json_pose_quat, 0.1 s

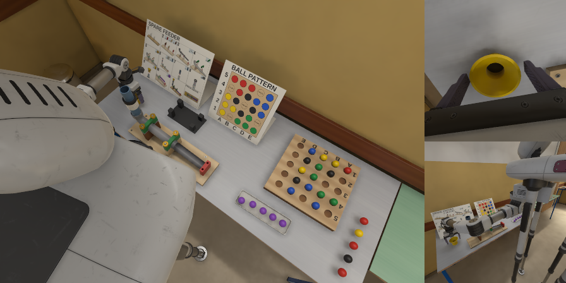R 684 398 806, -1 0 -100, -26 -97 0, 100. Base. Camera 129 -273 1770, 42 18 -89, 37 -93 -1
{"arm": {"position": [0.684, 0.398, 0.806], "rotation": [0.001, -0.991, 0.132, 0.005], "gripper": 0.100}, "base": [0.000, 0.000, 0.000]}

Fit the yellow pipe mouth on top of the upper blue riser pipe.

{"arm": {"position": [0.684, 0.398, 0.807], "gripper": 0.061}}
